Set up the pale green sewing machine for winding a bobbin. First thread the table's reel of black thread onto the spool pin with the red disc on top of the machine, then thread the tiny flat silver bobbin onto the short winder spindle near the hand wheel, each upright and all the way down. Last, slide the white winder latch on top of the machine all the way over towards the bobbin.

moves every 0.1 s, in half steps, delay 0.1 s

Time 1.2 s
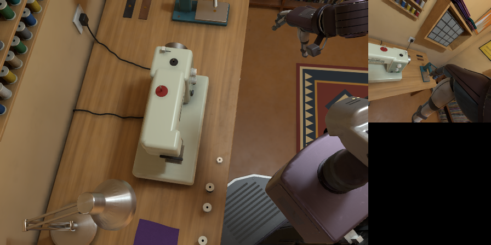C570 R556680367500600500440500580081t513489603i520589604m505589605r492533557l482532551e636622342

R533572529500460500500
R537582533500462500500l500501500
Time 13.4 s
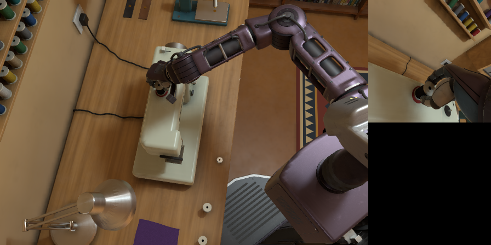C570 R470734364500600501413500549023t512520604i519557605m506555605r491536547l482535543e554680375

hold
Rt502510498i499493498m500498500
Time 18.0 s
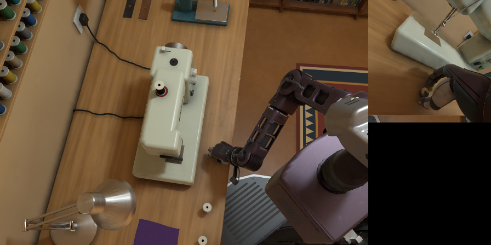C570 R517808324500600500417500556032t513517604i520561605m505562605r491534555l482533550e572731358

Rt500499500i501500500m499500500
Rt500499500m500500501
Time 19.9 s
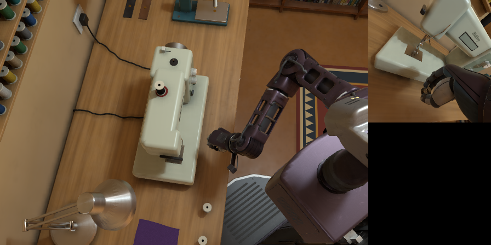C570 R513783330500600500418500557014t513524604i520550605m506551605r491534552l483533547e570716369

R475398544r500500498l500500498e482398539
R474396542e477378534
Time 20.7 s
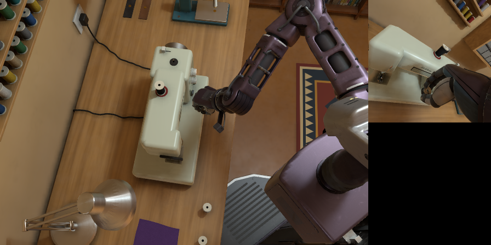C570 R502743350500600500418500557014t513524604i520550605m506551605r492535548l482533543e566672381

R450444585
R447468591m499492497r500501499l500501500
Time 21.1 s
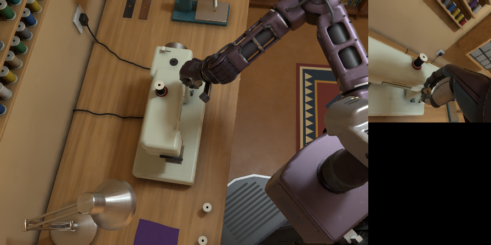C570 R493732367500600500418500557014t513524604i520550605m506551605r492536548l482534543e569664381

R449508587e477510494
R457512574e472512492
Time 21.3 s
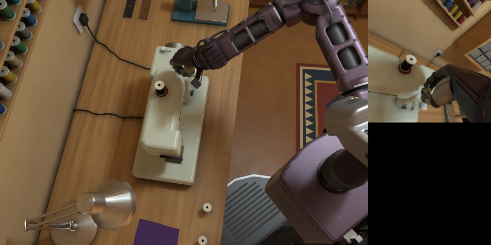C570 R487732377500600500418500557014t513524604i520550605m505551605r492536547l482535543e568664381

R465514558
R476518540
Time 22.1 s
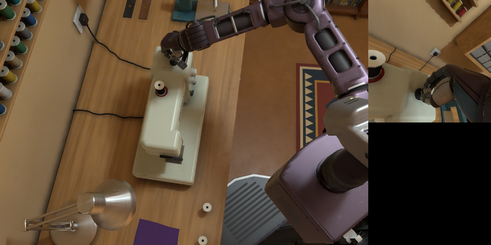C570 R479736391500600500418500557014t513524604i520550605m505551605r492536547l482535543e562669379

Rt500513497
hold
R499498494
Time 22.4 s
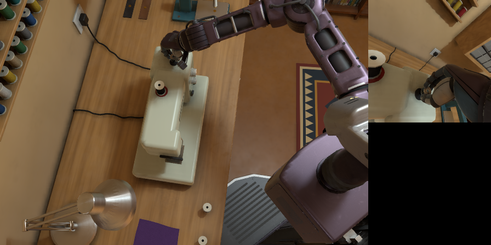C570 R479736391500600500418500557014t513524605i520550605m505550605r492536547l482535543e562669379

hold
hold
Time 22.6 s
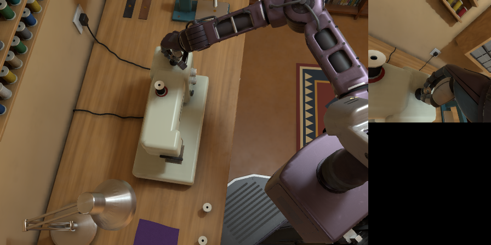C570 R479736391500600500418500557014t512524605i520550605m505551605r492536547l482535543e562669379

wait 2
R499500496
R499504496
R499506496
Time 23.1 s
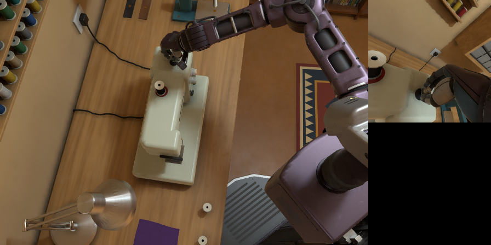C570 R479736391500600500418500557014t512524605i520550605m505551605r492536547l482535543e562669379

R499510496
R499510496
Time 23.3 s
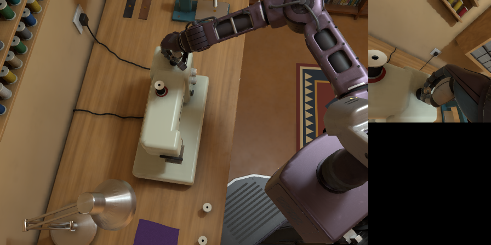C570 R479737391500600500418500557014t512524605i520550605m505551605r492536547l482535543e562669379

R499512496
R500510498
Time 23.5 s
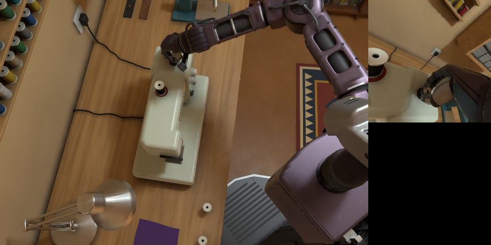C570 R479738390500600500418500557014t512524605i520550605m505551605r492536547l482535543e562670379

R500512498
R500510498
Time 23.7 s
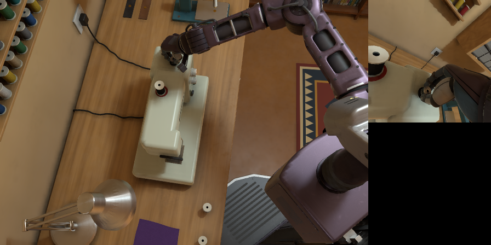C570 R479739390500600500418500557014t512524605i520550605m505551605r492536547l482535543e562671379

R499510496
hold
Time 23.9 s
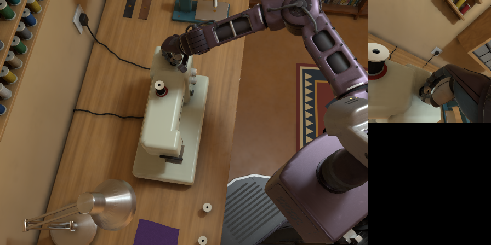C570 R479741391500600500418500557014t512524605i520550605m505551605r492536547l482535543e562672379

R499504496
R500498498
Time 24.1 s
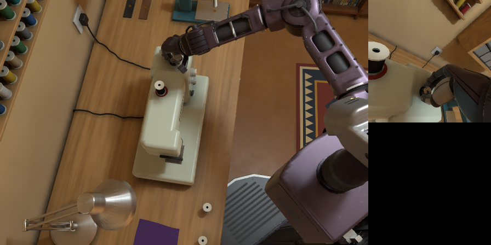C570 R479741391500600501418500557014t512524605i520550605m505550605r492536547l482535543e561672379

hold
hold
R499500496
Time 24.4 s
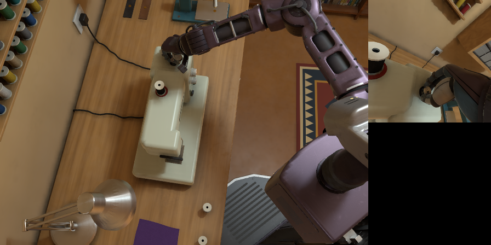C570 R479741391500600500418500557014t512524605i520550605m505550605r492536547l482535543e562672379

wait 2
Rt500507498i500497499m500496498
Rt500501500i500499500m500499500
Rt500498500i500502500m500502500
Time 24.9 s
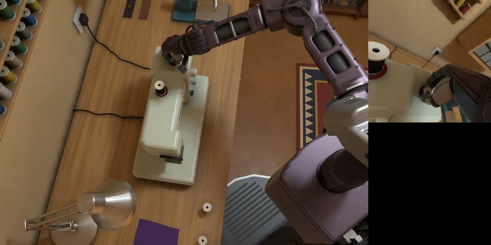C570 R479741391500600500418500557014t512524605i520550605m505551605r492536547l482535543e562672379

Rt500496500i500504500m500504500
Rt500492500i500511500m500511500r500500501l500500501
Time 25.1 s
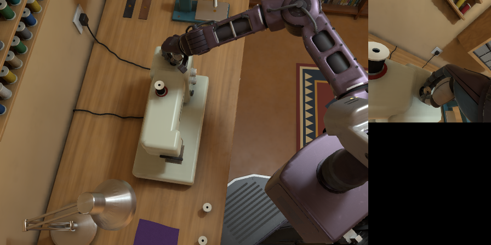C570 R479741391500600500418500557016t512522605i520551605m505551606r492536547l482535543e562672379

Rt501490499i500513500m500515499r500498503l500499503
Rt501494500r500499503
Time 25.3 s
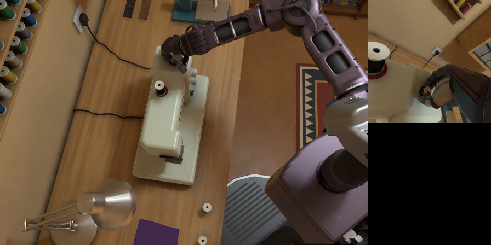C570 R479741391500600500418500557024t512519605i520555605m505556606r492536547l482535543e562672379

Rt500498500m500504500r500499505l501499504
Rt500501500i500501500l500500503
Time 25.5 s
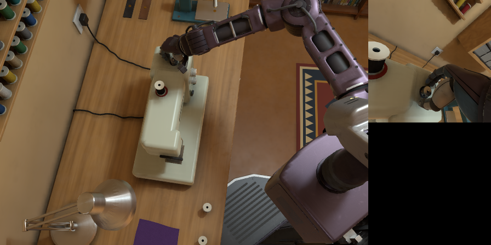C570 R479741391500600500418500557039t513513604i520564605m505566605r492535550l482534545e562672379

hold
R500490498m500499500r500500502l500500501
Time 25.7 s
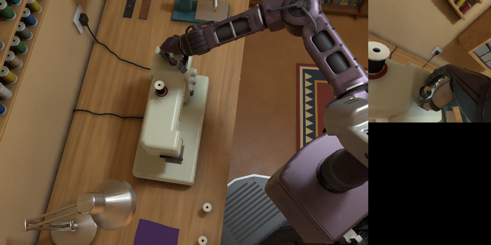C570 R479741390500600500418500557039t513513605i520565605m505566605r492535553l482533547e562672379

R500476498l500500501
R490464504t500505500i500495500m500495500r500499502l501499502
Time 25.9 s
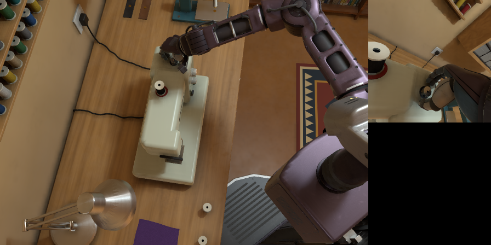C570 R479741391500600500418500557038t513514604i520565605m505565605r492535554l482534548e562672379

R471466519
R451474536t500505500i500495500m500495500
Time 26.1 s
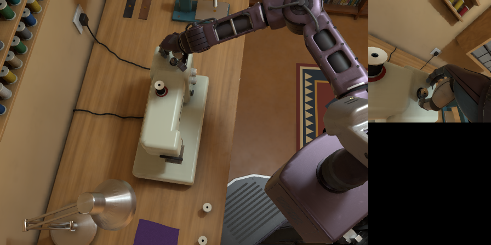C570 R479737391500600501418500557036t513515605i520563605m505564605r492534555l482533549e562670379

R438488546t500504500i500495500m500495500
R438502546500498500500t500504500i500495500m500495500
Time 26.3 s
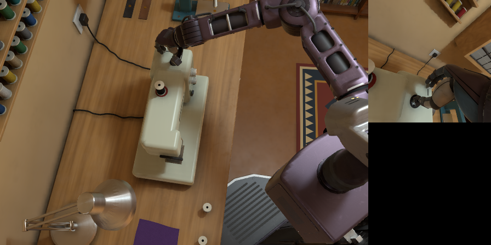C570 R474735395500600500418500557029t513518605i520560605m505560605r492534556l482533550e558670377

R447520539t500504500i500495500m500495500
R464532526t500504500i500495500m500495500
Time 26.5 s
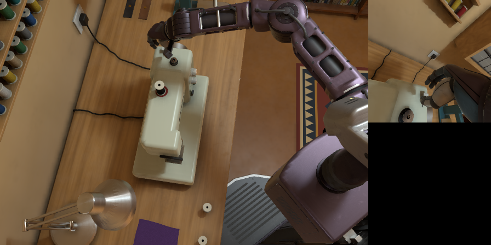C570 R468734400500600500417500556024t513521605i520556605m505557605r492534556l482533550e552674374

R484536513t500504500i500495500m500495500
R496528503t500504500i500495500m500495500
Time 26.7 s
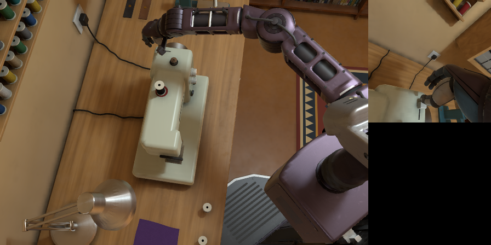C570 R464738403500600500417501556018t513523605i520554605m505554605r492534556l482533550e546679371

R502516498t500505500i500495500m500495500
R500504498500500500500t500505500
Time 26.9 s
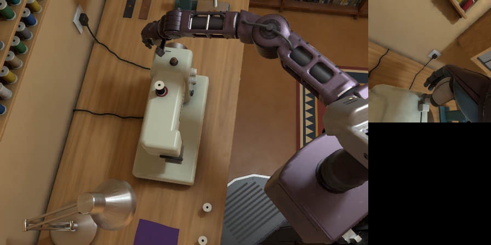C570 R463741403500600500417500556013t513525605i520550605m505551605r492534556l482533550e545681370

R500500498i500499500m500499500
Rt500505499i499497499m500497499r500500499l500500499
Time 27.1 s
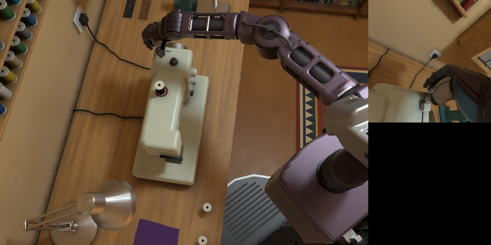C570 R464741403500600500417500556007t513528605i520548606m505548605r492534556l482533550e545682369

Rt500501500i500499500m500499500r499500500l500501500
R506498497t500501500l500500501
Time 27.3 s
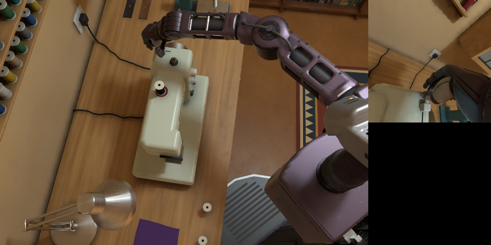C570 R463742403500600500417500556004t513531604i520547605m505548605r492534555l482533550e545682369

R509498495i500501500l500500501
R514500496
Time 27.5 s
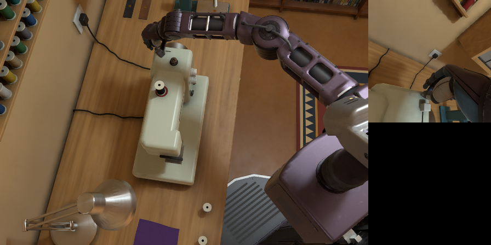C570 R464742403500600500417500556003t513531604i520546605m505547605r491534555l482533550e545682369

R514500496r501500500e514488510
R512498496
